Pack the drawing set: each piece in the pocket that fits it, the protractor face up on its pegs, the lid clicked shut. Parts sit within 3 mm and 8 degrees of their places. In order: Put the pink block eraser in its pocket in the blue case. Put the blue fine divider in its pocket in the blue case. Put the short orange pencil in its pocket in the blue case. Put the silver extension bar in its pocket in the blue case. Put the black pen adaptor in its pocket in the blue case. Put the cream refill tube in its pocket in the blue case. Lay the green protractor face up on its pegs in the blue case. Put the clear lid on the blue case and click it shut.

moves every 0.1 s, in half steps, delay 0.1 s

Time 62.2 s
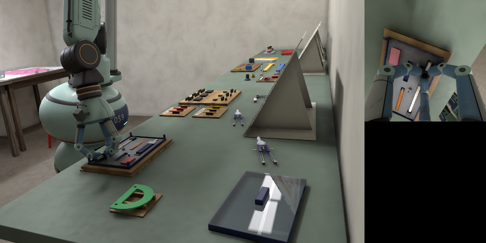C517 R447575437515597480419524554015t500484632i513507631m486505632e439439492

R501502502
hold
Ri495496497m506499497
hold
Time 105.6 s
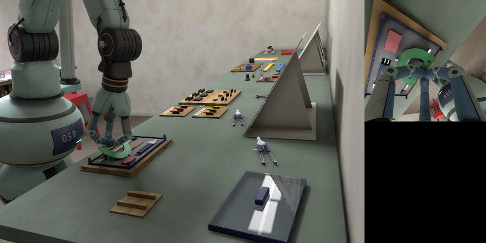C517 R448568440474596511412471537002t500489630i504503632m490505630e433437470

R497498503489500472500t500489503i515508500
R496500501487500466500t500495501i509505501
R498500501489500472500
R498500501492500482500
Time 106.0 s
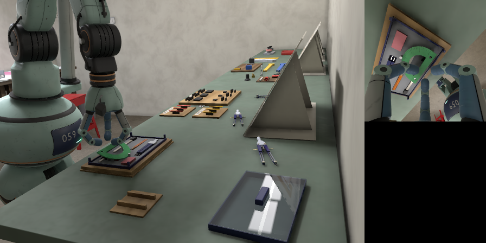C517 R448567440494600503408494538027t500478633i518511632m482510632e427431473

R500500500495500491500
hold
R500500500
hold
R500498500
R500484500
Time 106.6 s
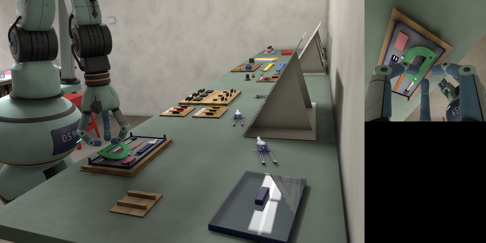C517 R448567440500600500408500539027t500478633i519511632m481510632e424429474

R500474500501500502500
R501478502505500509500
R503490501510502518500
R504498501513504527500
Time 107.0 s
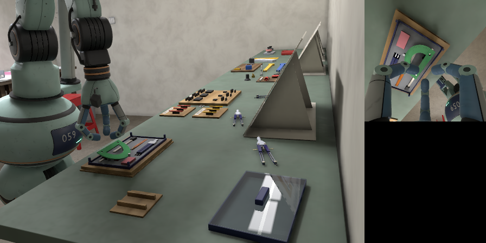C517 R448563440498600501408497539027t500478633i519511632m481510632e423427476

R504502501515504535500
R504502501512502530500
R503500501509502520500
R501500502506500511500
